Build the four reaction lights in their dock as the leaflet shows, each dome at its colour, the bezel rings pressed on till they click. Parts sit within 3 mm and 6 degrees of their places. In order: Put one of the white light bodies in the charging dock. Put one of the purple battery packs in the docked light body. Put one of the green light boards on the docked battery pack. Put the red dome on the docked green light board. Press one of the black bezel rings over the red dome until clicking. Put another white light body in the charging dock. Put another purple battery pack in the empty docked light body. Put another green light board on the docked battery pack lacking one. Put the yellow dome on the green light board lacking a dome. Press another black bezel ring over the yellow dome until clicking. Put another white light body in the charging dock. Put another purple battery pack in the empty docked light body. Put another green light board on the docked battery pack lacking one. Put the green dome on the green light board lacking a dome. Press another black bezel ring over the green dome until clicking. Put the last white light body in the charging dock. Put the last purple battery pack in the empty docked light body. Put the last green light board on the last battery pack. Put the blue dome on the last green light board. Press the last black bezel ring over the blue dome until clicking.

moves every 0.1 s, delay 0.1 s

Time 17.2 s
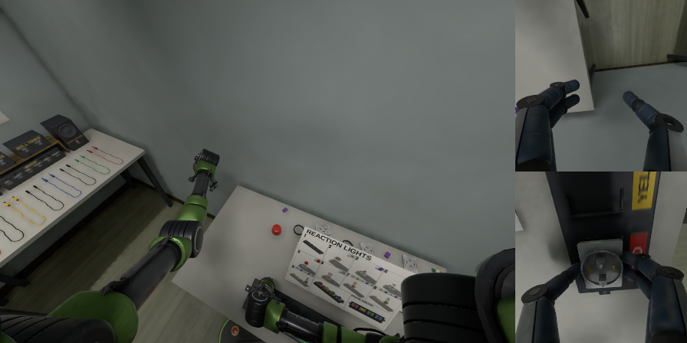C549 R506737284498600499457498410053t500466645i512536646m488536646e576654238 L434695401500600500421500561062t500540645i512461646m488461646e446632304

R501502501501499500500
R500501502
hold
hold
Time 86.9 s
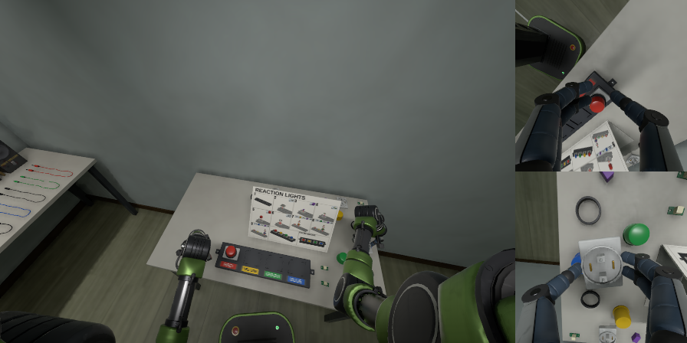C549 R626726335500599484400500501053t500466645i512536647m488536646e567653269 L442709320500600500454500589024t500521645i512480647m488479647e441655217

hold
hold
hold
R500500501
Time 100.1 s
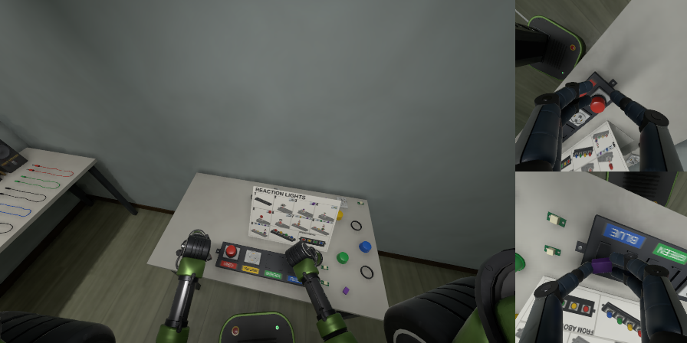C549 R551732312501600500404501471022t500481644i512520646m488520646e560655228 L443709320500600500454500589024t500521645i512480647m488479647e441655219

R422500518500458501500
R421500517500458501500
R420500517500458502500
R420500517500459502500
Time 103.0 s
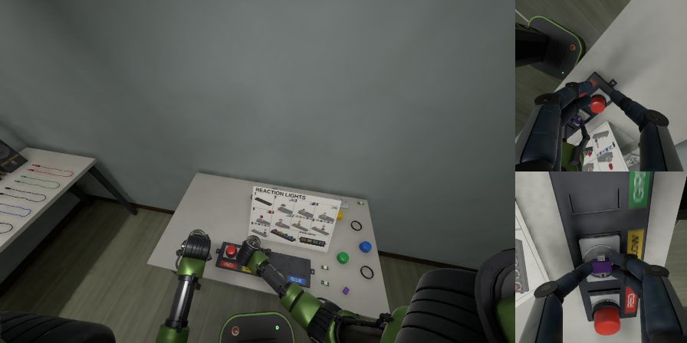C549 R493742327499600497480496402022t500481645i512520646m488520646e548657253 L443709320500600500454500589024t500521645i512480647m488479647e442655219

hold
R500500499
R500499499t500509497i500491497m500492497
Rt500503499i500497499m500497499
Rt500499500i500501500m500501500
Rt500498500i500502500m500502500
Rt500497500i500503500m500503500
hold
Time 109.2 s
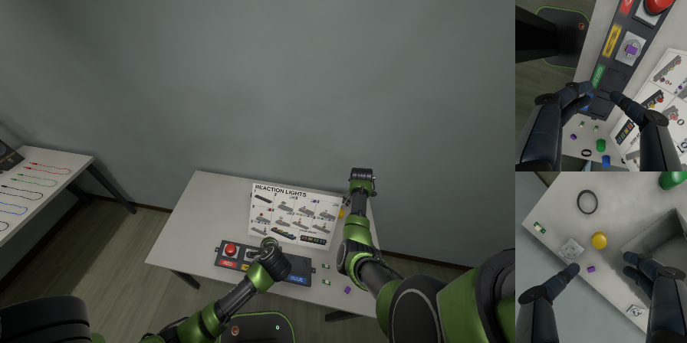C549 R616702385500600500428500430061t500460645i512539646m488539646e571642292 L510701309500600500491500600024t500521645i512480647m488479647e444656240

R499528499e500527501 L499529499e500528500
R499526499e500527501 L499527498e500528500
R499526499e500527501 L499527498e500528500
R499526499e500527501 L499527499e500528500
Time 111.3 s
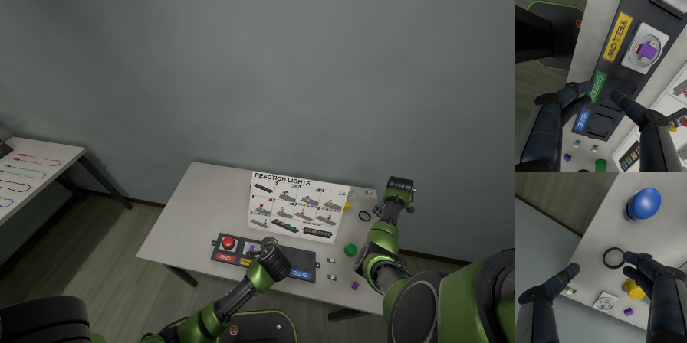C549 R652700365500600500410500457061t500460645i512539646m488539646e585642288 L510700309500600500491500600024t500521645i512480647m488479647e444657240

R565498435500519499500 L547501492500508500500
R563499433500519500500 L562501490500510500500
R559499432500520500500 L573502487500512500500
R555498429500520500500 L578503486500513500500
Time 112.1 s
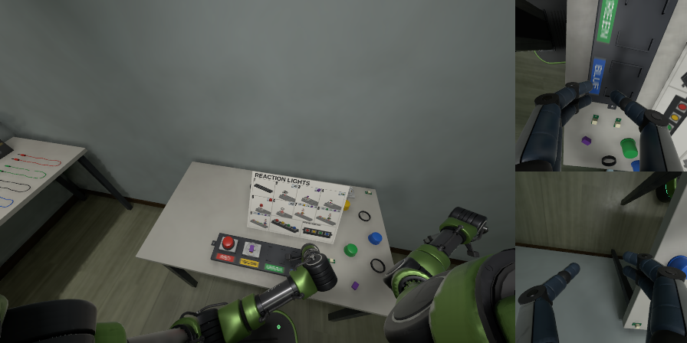C549 R689700325500600500400500496061t500460645i512539646m488539646e600639276 L544702304499600500510500599024t500521645i512480647m488479647e467653250

R526499444500513500500 L570522488500512499500
R518499457500510500500 L558528489500510499500
R510499474 L539530492
R504498486 L522527495500504499500
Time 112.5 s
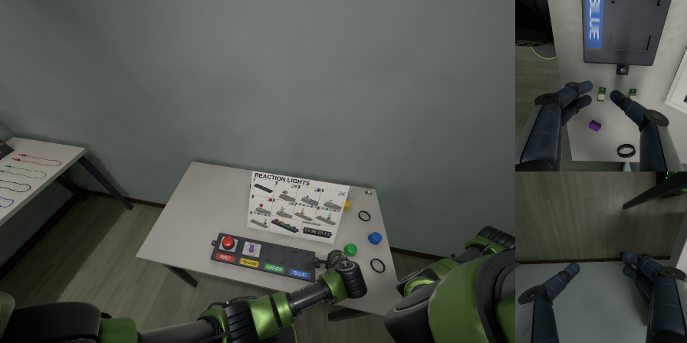C549 R701700303500600501401500515061t500460645i512539646m488539646e605638270 L571709300499600500526500597024t500521645i512480647m488479647e485646255

L509518498
R499498498 L502509499
hold
L499501499
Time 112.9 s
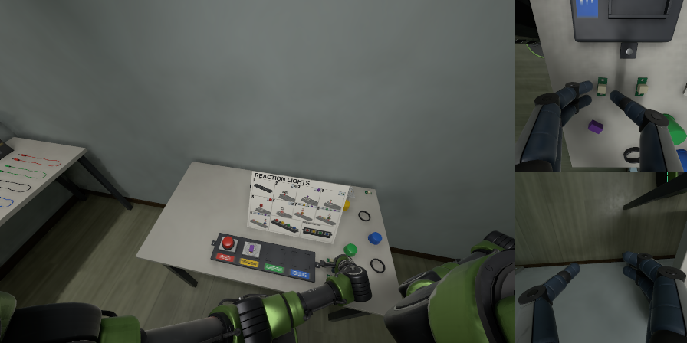C549 R702700300500600500402500518061t500460645i512539646m488539646e605638269 L577716299499600500529500596024t500521645i512480647m488479647e492642256

hold
hold
hold
L500509500
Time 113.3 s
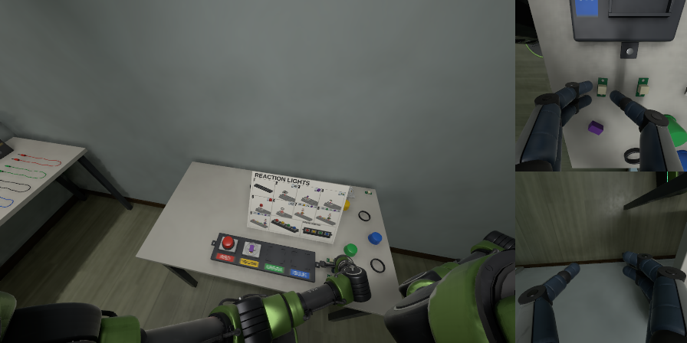C549 R703700300500600500402500518061t500460645i512539646m488539646e605638269 L577717299499600500529500596024t500521645i512480647m488479647e492642256

L502517500500499499500
L502516500
L501509500
hold
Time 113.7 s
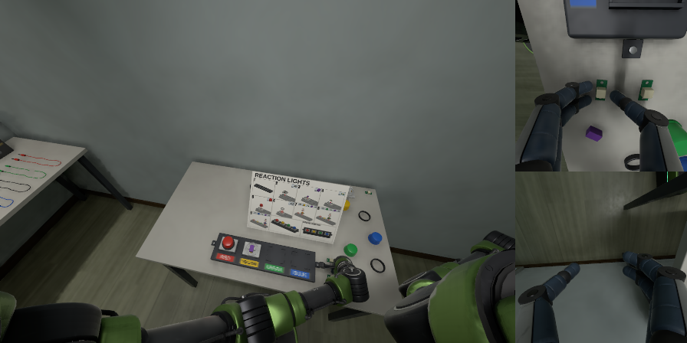C549 R703700300500600500402500518061t500460645i512539646m488539646e606638269 L578721299500600500528500596024t500521645i512480647m488479647e494640256

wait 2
L499502499
L499503499t500496500i500505500m500505500
L499504499t500495500
L499501499t500495500i500505500m500505500
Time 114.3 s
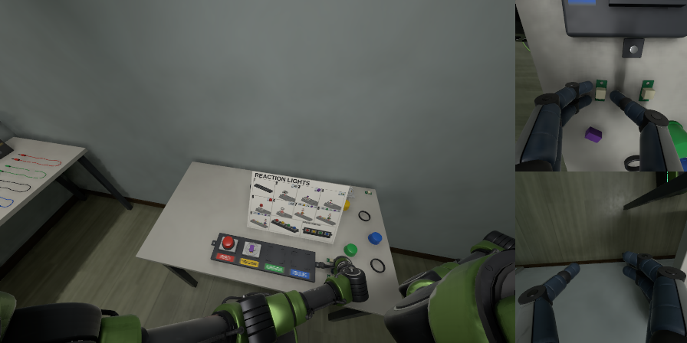C549 R703700300500600500402500518061t500460645i512539646m488539646e606638269 L578721300500600500528500596023t500521645i512481647m488480647e494640257

L495489501t500495500i500505500m500505500
R498499501 L488475503t500497499i500502499m500503499
R489499510500497500500 L468463511500499500500t500494498i500505498m500505498
R477499522500493500500 L446460517t500495498
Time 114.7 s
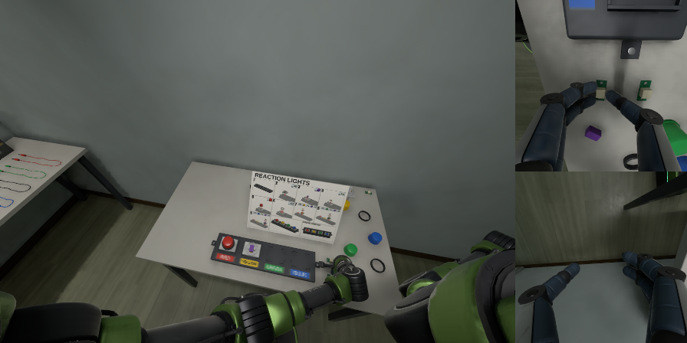C549 R702701300500600500402500518061t500460645i512539646m488539646e605638269 L577719300500600500528500596011t500515645i512486647m488486647e492641256

R461499538500488500500 L427466522500498500500t500500501i500500501m500500501
R448500549501485500500 L418473525500498500500t500499500i500501500m500501500
R440500557502482501500 L414481526500497501500t500498500i500502500m500502500
R437500559503481501500 L413487526t500502501i500499501m500499501
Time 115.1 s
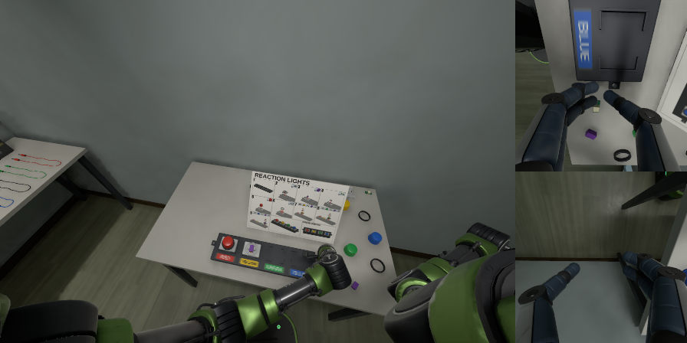C549 R693701311500600500400500507061t500460645i512539646m488539646e599642271 L558708307501600500526500596007t500512645i512488646m488488646e474651254

R436499559504480502500 L412492526500497501500
R435498559504480503500 L412495525
R434497561504480504500 L412498525501497500500i500499500
R434497562504480504500 L412499524
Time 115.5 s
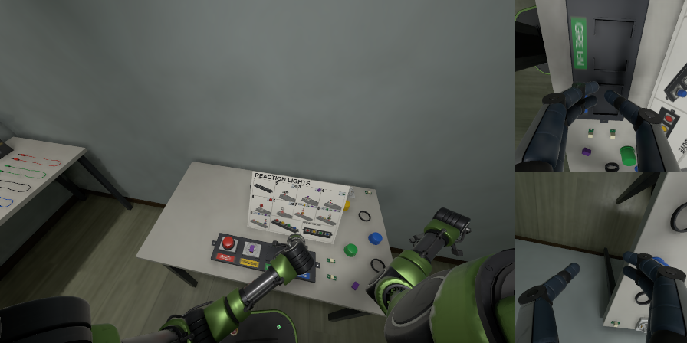C549 R673701330498600503401498485061t500460645i512539646m488539646e588647273 L531705315501600500523500597009t500513645i512488647m488488647e455656248

R435499563504480504500 L417501523501497501500
R436500562503480504500 L424502521
R436501561503480504500 L441506516500498501500
R436502561503480504500 L458509511
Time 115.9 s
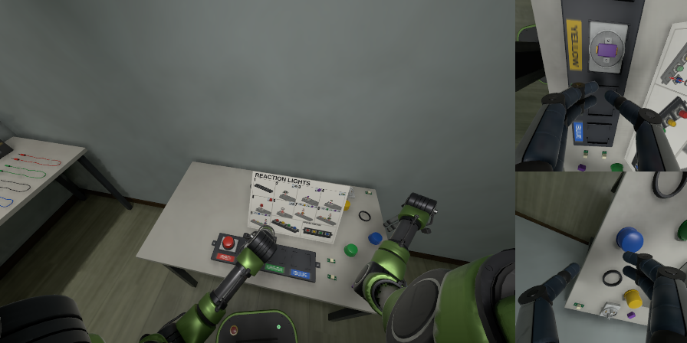C549 R655700348494600505406496466061t500460645i512539646m488539646e581648277 L507705322501600500521500598009t500514646i512487647m488487647e444657240

R437504561502480503500 L476508506
R438506560502480501500 L488505502
R442511556501481501500 L495502500
R449515551501483500500
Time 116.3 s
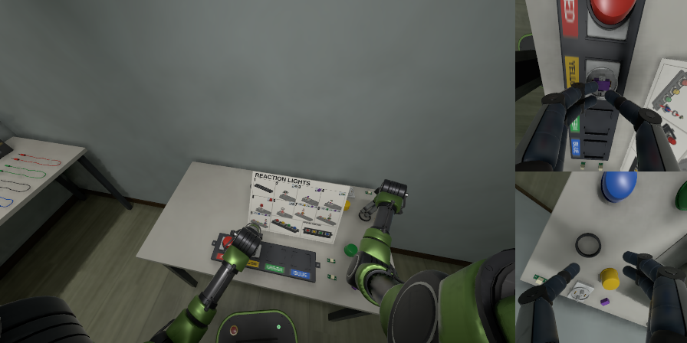C549 R632702370489599505418494444061t500460645i512539646m488539646e577646284 L493707326500600500520500598009t500514646i512487647m488487647e442657237

R462520538501487500500
R474522524501492500500
R486517512
hold
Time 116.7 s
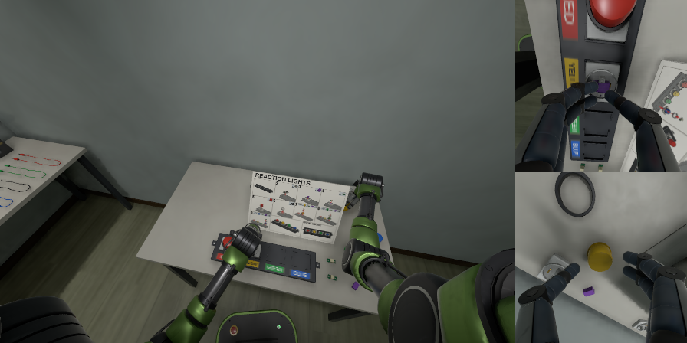C549 R618708384488599503428494431061t500460645i512539646m488539646e576642292 L493708326500600500520500598009t500514646i512487647m488487647e442657237

hold
hold
hold
R506489492500502500500
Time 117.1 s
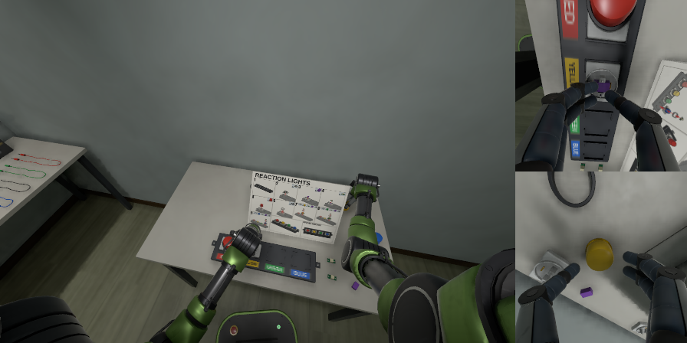C549 R617711386488599504428494430061t500460645i512539646m488539646e575642293 L493707326500600500520500598009t500514646i512487647m488487647e442657237

R514480483500505500500
R530475469500510500500
R544477455500514500500
R556481445499517499500
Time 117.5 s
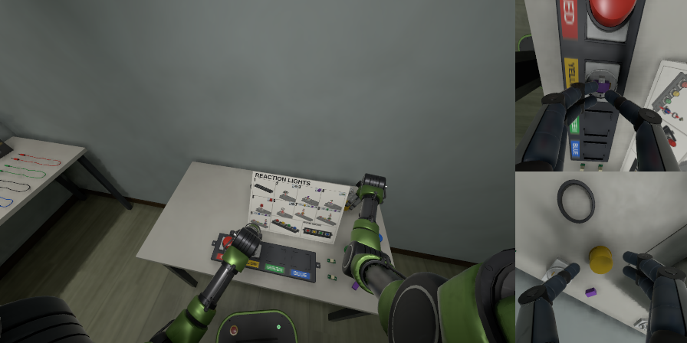C549 R623705380488599505424494435061t500460645i512539646m488539646e576644290 L493708326500600500520500598009t500514646i512487647m488487647e442657237

R560487439498519498500 L501499498
R562491437498520496500 L511495495
R562495437497520496500 L526491490t500503500i500497500m500497500
R562496437497520496500 L546490484500501500500
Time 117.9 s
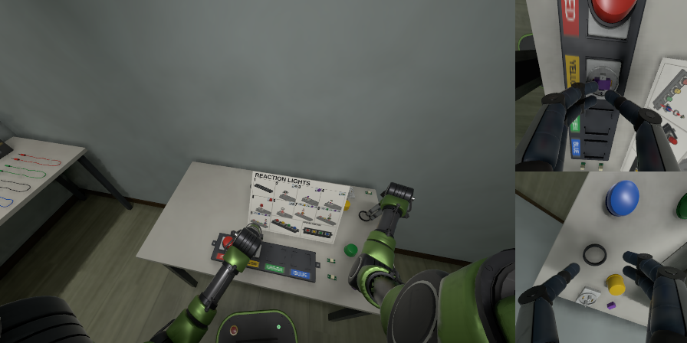C549 R642701361491599506412495453061t500460645i512539646m488539646e579647282 L495707326500600500520500598009t500514646i512487647m488487647e442657237

R562497437497520496500 L563493478500502500500t500503500i500496500m500496500
R563498436496520496500 L575496475500503500500t500503500i500497500m500497500
R562499436496520496500 L580499473t500504500i500496500m500496500
R562499436496520496500 L583500473500503499500t500504500i500496500
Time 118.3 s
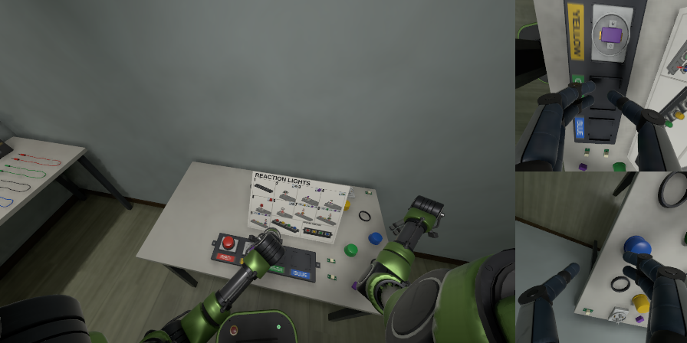C549 R663701341496600504404497474061t500460645i512539646m488539646e584647276 L515705319499600500522500598018t500518646i512483647m488483647e447657243

R561499435496520497500 L584501472m500497500
R561498434497520498500 L585502472500503499500t500501500
R561497434498520498500 L585504471
R557498438499519499500 L584507472500503499500
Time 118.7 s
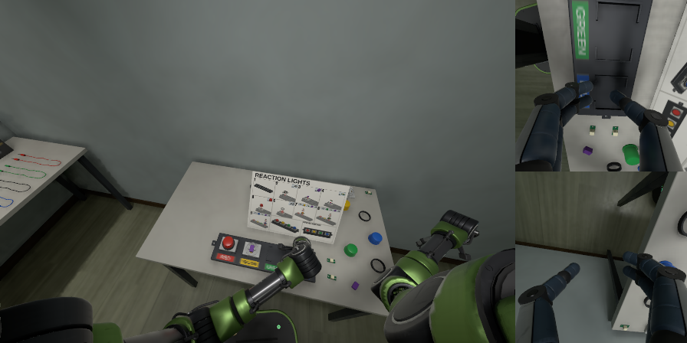C549 R683701321499600501400499496061t500460645i512539646m488539646e592645273 L542706311500600500525500597024t500521646i512480647m488480647e461655250

R552499444499517499500 L582509473
R542499455500514499500 L575514475500502499500
R531498466500510499500 L566518478500502499500
R518498479500506499500 L547522483
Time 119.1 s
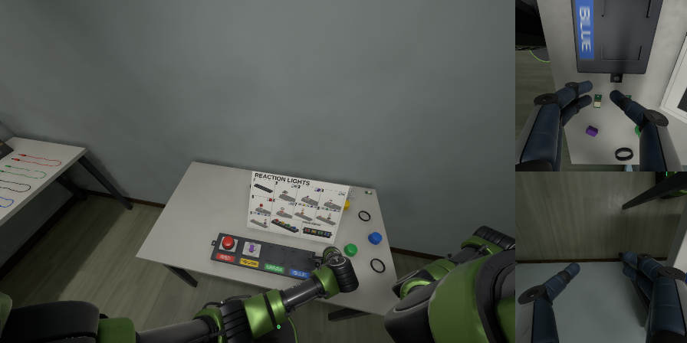C549 R699701304500600500401500514061t500460645i512539646m488539646e602640270 L568710303499600500527500596024t500521646i512480647m488480647e480648255

L529522488
L513517493500501499500
L505509496
hold
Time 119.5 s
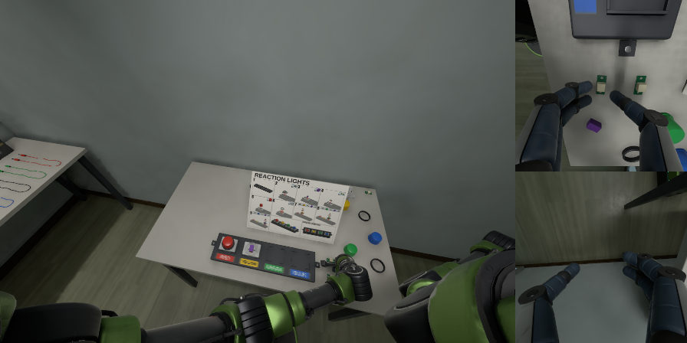C549 R703701301500600500402500518061t500460645i512539646m488539646e605638269 L578716300500600500528500596024t500521646i512480647m488480647e492641256

hold
hold
hold
L498508500
R499498499 L497516501500499500500
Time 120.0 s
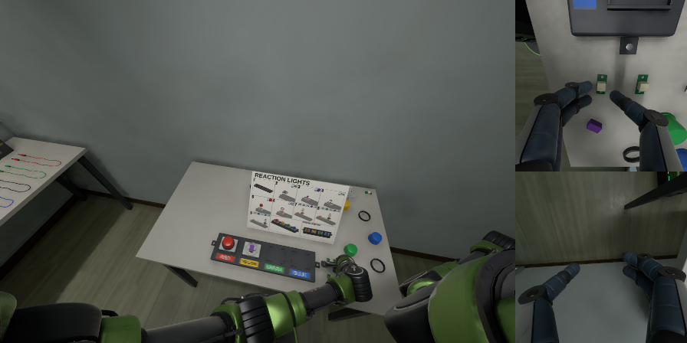C549 R703701300500600500402500518061t500460645i512539646m488539646e606638269 L579717299500600500529500596024t500521646i512480647m488480647e493641256

L497515501
L498509500
hold
L499500499500500500500
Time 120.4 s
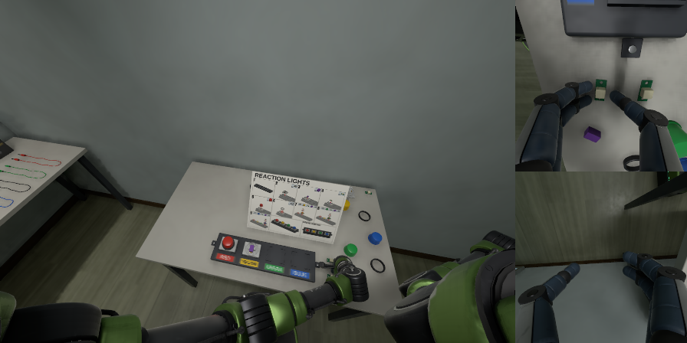C549 R703701300500600500402500518061t500460645i512539646m488539646e606638269 L578721300500600500528500596024t500521646i512480647m488480647e494640257

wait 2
L498502499
L498503499t500496500i500504500m500505500
Lt500495500i500505500
L498501499t500495500i500505500m500505500
L494489500t500495500i500505500m500505500
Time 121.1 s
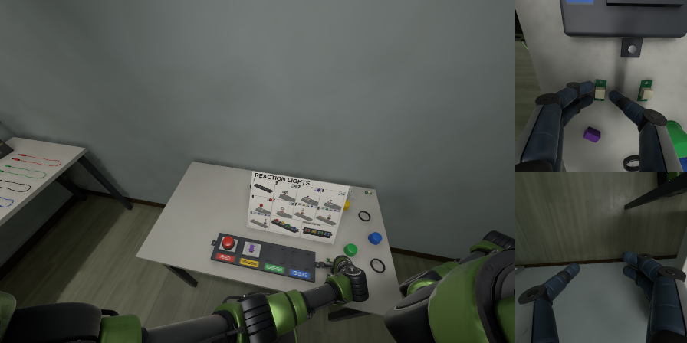C549 R703701300500600500402500518061t500460645i512539646m488539646e606638269 L578721300500600500528500596019t500519646i512482647m488482647e495640257

R497499501 L486475503t500497499i500502499m500503499
R488499510500497500500 L468463510499499500500t500494498i500504499m500505499
R475499521500493500500 L447460516i500504499m500504499
R460498536500488500500 L429465521500498500500t500500501i500500501m500500501
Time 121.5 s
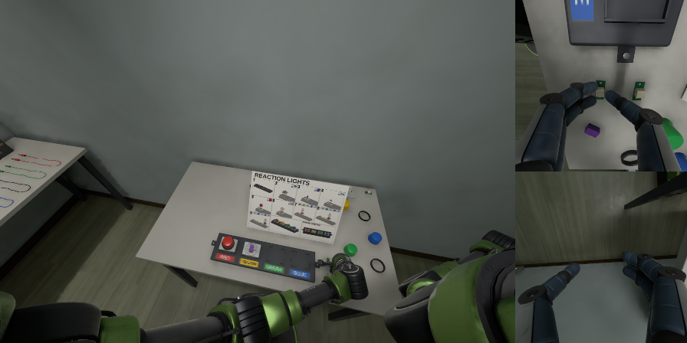C549 R702701301500600500402500517061t500460645i512539646m488539646e605638269 L574716301500600500527500596009t500513645i512487646m488487646e489643256

R449497547501484500500 L419473524500498500500t500498500i500502500m500502500
R441497556502482501500 L414482527t500503502i500499501m500498501
R437499560503481502500 L413488529500498501500t500502501m500499500
R435501561504480503500 L412492528500498501500
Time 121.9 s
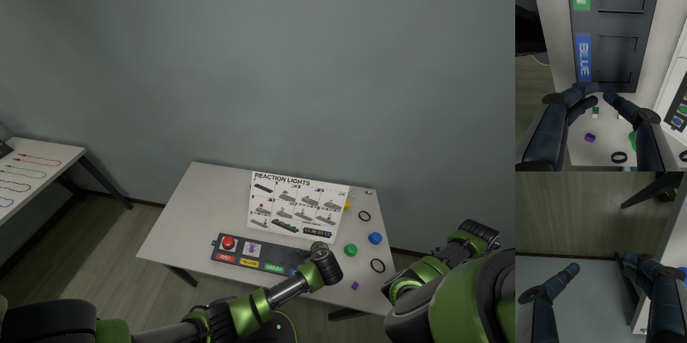C549 R688700315500600501400500502061t500460645i512539646m488539646e596643271 L552706309501600500526500597005t500511645i512489646m488489646e469653253

R434502560504480503500 L411495527501497501500
R434502560504480504500 L410497526
R435500560504480504500 L411498525501497501500
R436499561504480504500 L415500524
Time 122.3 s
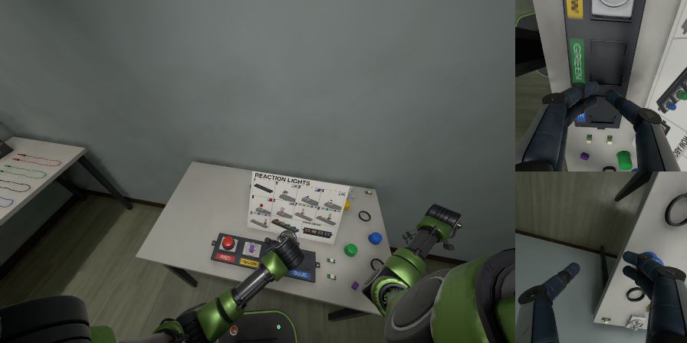C549 R668701335497600504402498480061t500460645i512539646m488539646e586647274 L523704318500600500523500597009t500514646i512488647m488488646e452657247

R437499562504480504500 L423503521500498500500
R437501562503480504500 L440507516500498500500
R437503563503480504500 L458509511
R437505563502480503500 L476508505501499501500
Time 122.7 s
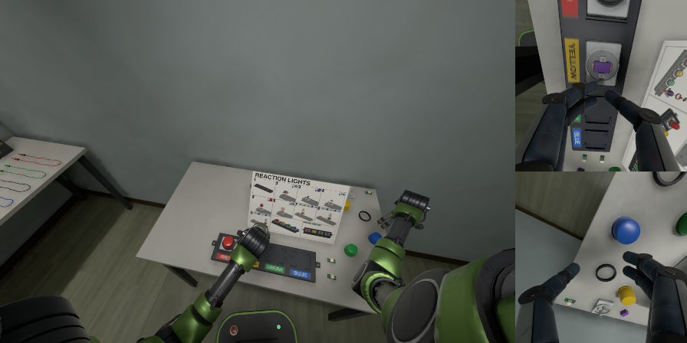C549 R647701355492599506409495458061t500460645i512539646m488539646e580648278 L499705326501600500521500598009t500514646i512488647m488488646e443657239

R437507562501480502500
R440511558501481501500 L495502500
R446514551501483500500
R459519537501488500500
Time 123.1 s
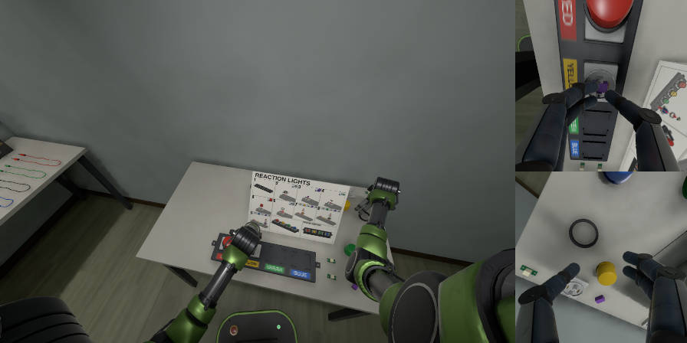C549 R627704375488599504421493439061t500460645i512539646m488539646e577645287 L493707327500600500520500598009t500514646i512488647m488488646e442657237

R473520524501492500500
R486515511
hold
R498502500
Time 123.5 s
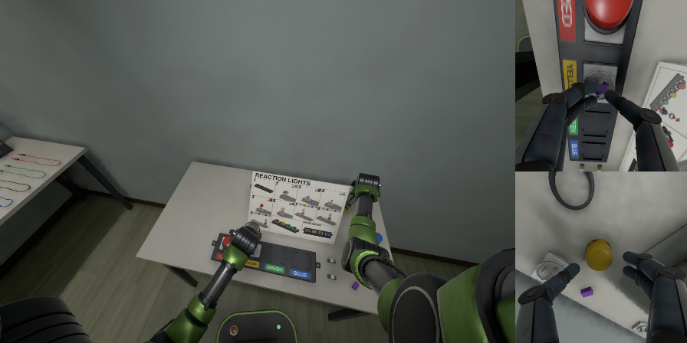C549 R617710385488599503428493431061t500460645i512539646m488539646e575642293 L493707327500600500520500598009t500514646i512488647m488488646e442657237

hold
hold
hold
R506489493500502500500
R514479485500505500500
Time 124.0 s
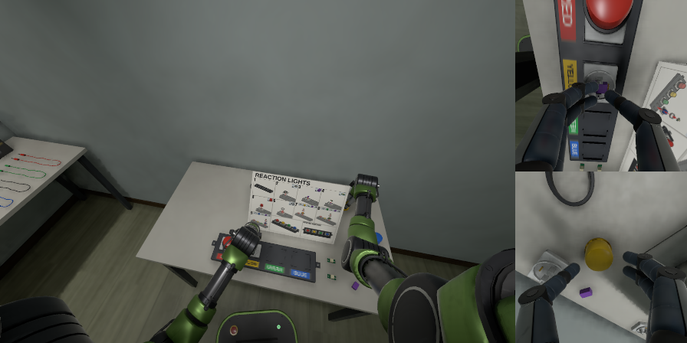C549 R616711386487599504429494430061t500460645i512539646m488539646e575642293 L493707327500600500520500598009t500514646i512488647m488488646e442657237

R530473470500509500500
R543475456500513500500
R555480446499517499500
R561486440498519497500 L502499498i500499500m500499500
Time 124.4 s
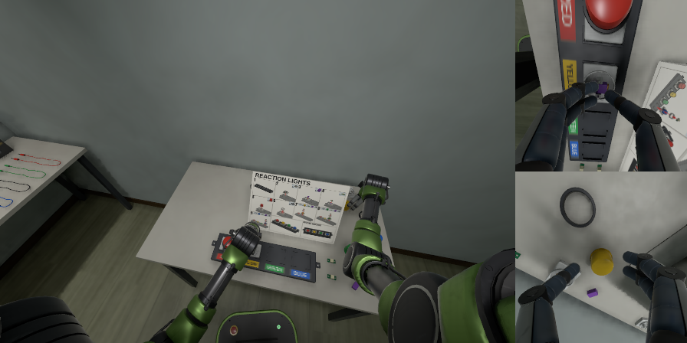C549 R625704378488599505423494436061t500460645i512539646m488539646e577644288 L493707327500600500520500598009t500514646i512488647m488488646e442657237

R563490436498520496500 L513496495
R562493433497520496500 L527493491500501500500t500503500i500497500m500497500
R561495433497520496500 L547492484
R560498434497520496500 L563494479500501500500t500504500i500497500m500497500
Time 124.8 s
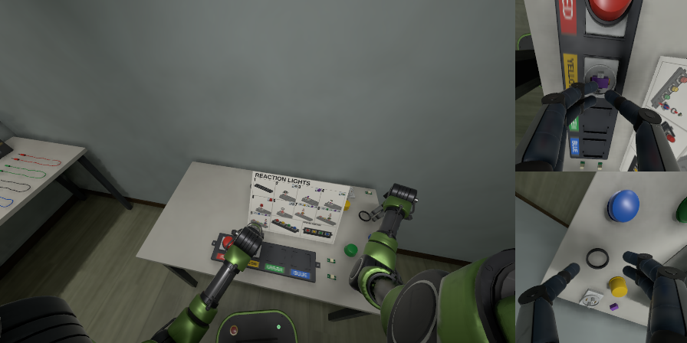C549 R645701359492600506411495455061t500460645i512539646m488539646e580647280 L496706326500600500520500598010t500514646i512487647m488487646e443657238

R561499436497520496500 L576496476500501500500t500503500i500497500m500497500
R562499437496520496500 L582498474500502500500t500503500i500496500m500496500
R563498437496520496500 L584499472t500503500i500496500m500496500
R564497437496520497500 L583500471500502499500
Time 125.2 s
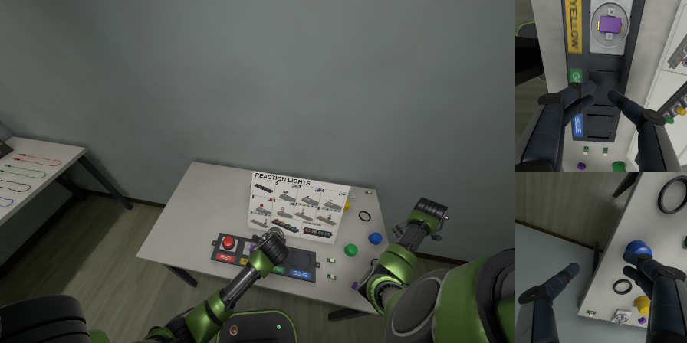C549 R665701339497600504403498476061t500460645i512539646m488539646e585647275 L518705320499600501521500598018t500518646i512483647m488483646e450657246

R563497437497520498500 L583501471t500502500
R562497437498520498500 L583503471500502499500
R557498439499519499500 L583506472
R551499444499518499500 L581509473500502499500
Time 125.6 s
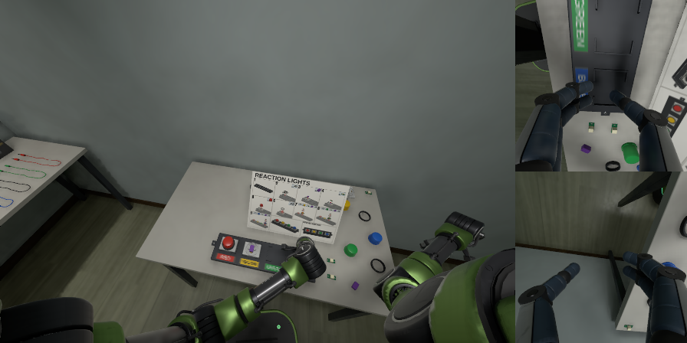C549 R686700319499600501400499498061t500460645i512539646m488539646e595644272 L545706311499600501523500597024t500521646i512480647m488480647e466654252

R542498454499514499500 L574514475
R532497465499511499500 L565518477
R519497478 L548522482500501499500
L531522487
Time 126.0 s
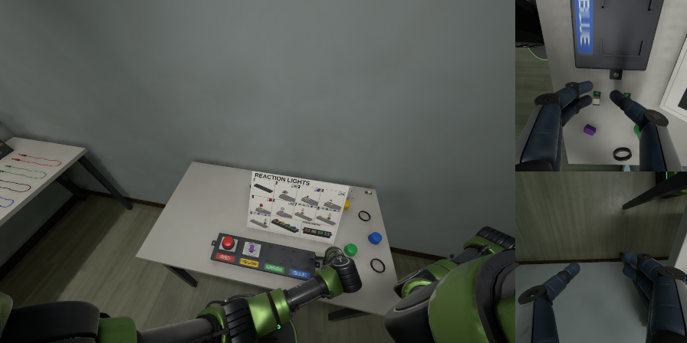C549 R699700304500600500401500514061t500460645i512539646m488539646e604639270 L567710304499600501525500597024t500521646i512480647m488480647e485646256

L515516492
R499498498
hold
hold
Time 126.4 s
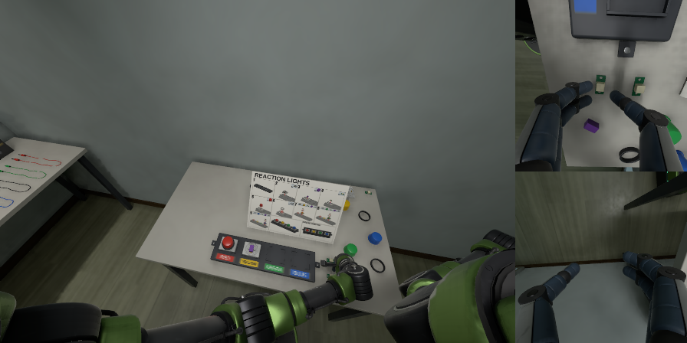C549 R703700301500600500402500518061t500460645i512539646m488539646e606638269 L578716300500600501525500597024t500521646i512480647m488480647e493640256

L499500499
hold
L498504499
L497511499499501500500
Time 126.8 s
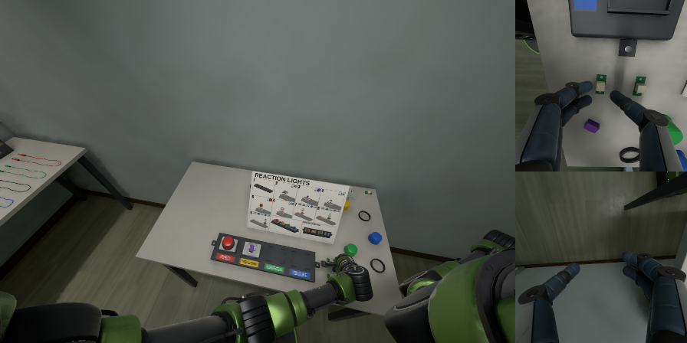C549 R703700301500600500402500518061t500460645i512539646m488539646e606638270 L578717300500600501525499597024t500521646i512480647m488480647e494640256

L496514499
hold
hold
hold
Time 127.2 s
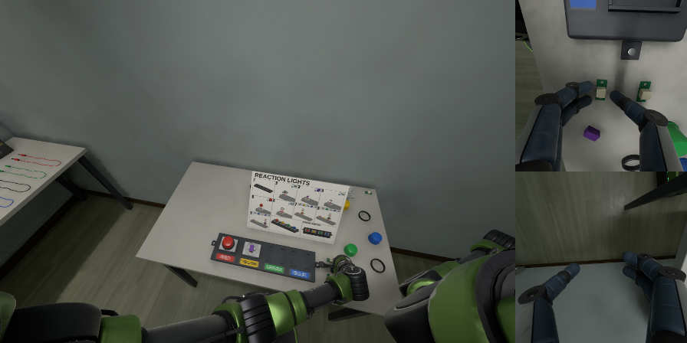C549 R703700301500600500402500518061t500460645i512539646m488539646e606638269 L578721300500600500526500596024t500521646i512480647m488480647e494640257

hold
L499501499
L499502498501499500500t500495500i500505500m500504500
Lt500494500i500506500m500505500
Lt500494500m500505500
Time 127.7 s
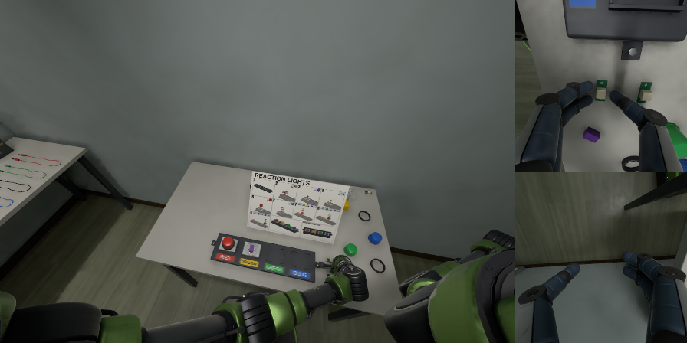C549 R703700301500600500402500518061t500460645i512539646m488539646e606638269 L578721300500600500526500597020t500519646i512482647m488482647e494640257

L499499499500500500500t500498500i500501500m500502500
Lt500496498i500504499m500503499
Lt500494497i500505498m500504498
L498497500t500494498m500504499
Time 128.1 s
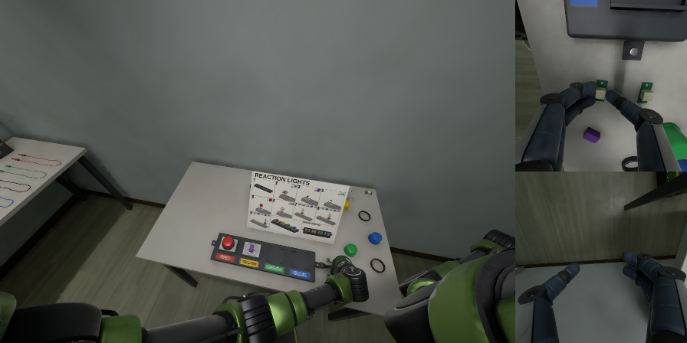C549 R703700301500600500402500518061t500460645i512539646m488539646e606638270 L578721300500600500526500597011t500514645i512486647m488486646e494640257

L494485501t500496499
L486472503i500504499
L468462508
L447460515500499500500
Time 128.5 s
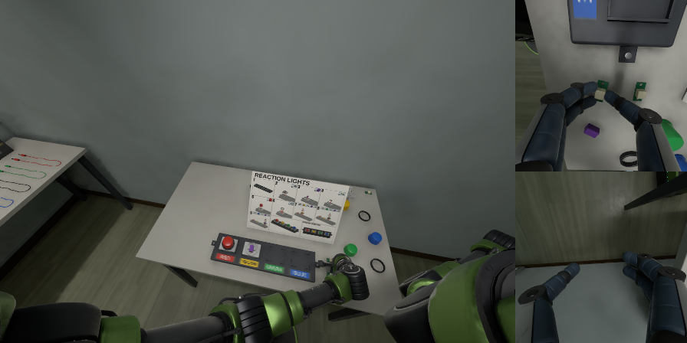C549 R703700301500600500402500518061t500460645i512539646m488539646e605638269 L575716301500600500526500597009t500513645i512487646m488487646e492642256

L429467520500498500500
L419476523
L416484524500498500500
L415490525
